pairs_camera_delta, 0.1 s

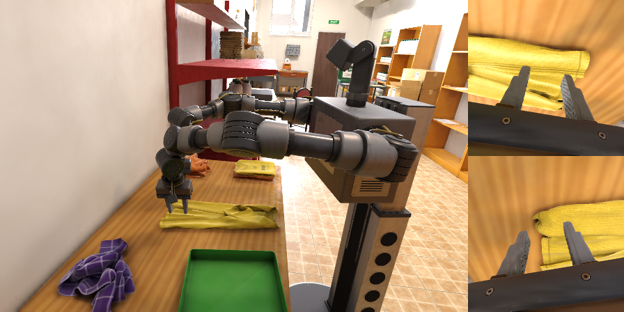R -236 132 1140, -7 97 24, 99 5 10, 46. L -195 186 976, 0 81 59, -100 -3 5, 42. Base. Camera 1414, 4 -93 -36

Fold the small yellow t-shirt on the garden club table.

R: position x=-2 y=+9 z=-1 rotation rx=-0.9 ry=+5.4 rz=+1.1 | L: position x=-40 y=+11 z=+10 rotation rx=+0.6 ry=-0.1 rz=+0.4 | base forward=+0 left=+0 turn_left=+0.0
